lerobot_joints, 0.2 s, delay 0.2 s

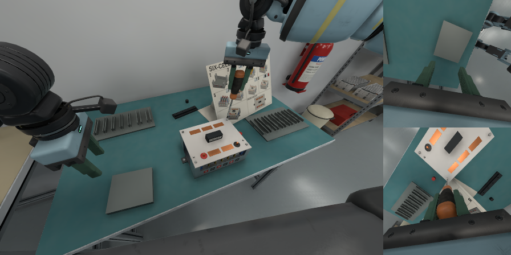R joints 142 34 -105 81 -68 95 66, 557 -222 257, -1 0 -100, 36 93 0, 29. L joints 123 50 -79 128 105 -100 3, 372 195 193, -1 0 -100, -98 -21 1, 52. Torso joints 419. Base. Head -9 47. Camera 186 -12 477, 67 -10 -73, -15 -99 0
{"right_j1.pos": 142.5, "right_j2.pos": 34.5, "right_j3.pos": -104.6, "right_j4.pos": 81.1, "right_j5.pos": -68.1, "right_j6.pos": 95.1, "right_j7.pos": 66.0, "right_grip.pos": 26, "left_j1.pos": 123.2, "left_j2.pos": 49.7, "left_j3.pos": -79.2, "left_j4.pos": 128.4, "left_j5.pos": 105.2, "left_j6.pos": -100.1, "left_j7.pos": 2.5, "left_grip.pos": 48, "t1.pos": 419.4, "forward.pos": 0.0, "left.pos": 0.0, "turn_left.pos": 0.0, "pan.pos": -8.7, "tilt.pos": 47.0}

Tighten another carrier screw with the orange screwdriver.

{"right_j1.pos": 139.1, "right_j2.pos": 35.1, "right_j3.pos": -99.3, "right_j4.pos": 81.1, "right_j5.pos": -71.6, "right_j6.pos": 98.0, "right_j7.pos": 13.9, "right_grip.pos": 0, "left_j1.pos": 123.2, "left_j2.pos": 49.7, "left_j3.pos": -79.2, "left_j4.pos": 128.4, "left_j5.pos": 105.1, "left_j6.pos": -100.0, "left_j7.pos": 2.5, "left_grip.pos": 48, "t1.pos": 419.8, "forward.pos": 0.0, "left.pos": 0.1, "turn_left.pos": 0.0, "pan.pos": -8.7, "tilt.pos": 47.0}
